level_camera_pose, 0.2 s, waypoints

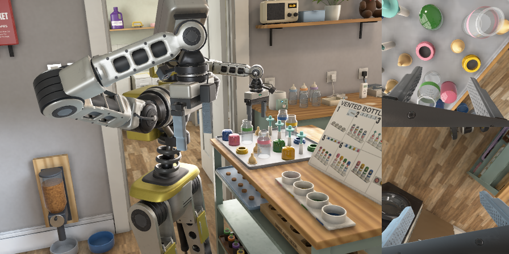R -3 230 713, 0 100 0, 48 0 88, 110. L 282 433 1577, 0 100 0, -83 0 -56, 76. Base. Camera 598, -2 28 96, 100 6 0
R499558428500600500548500588110 L571608644500600500417500444076 B500500500

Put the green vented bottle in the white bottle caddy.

L566607657500600501415500447076
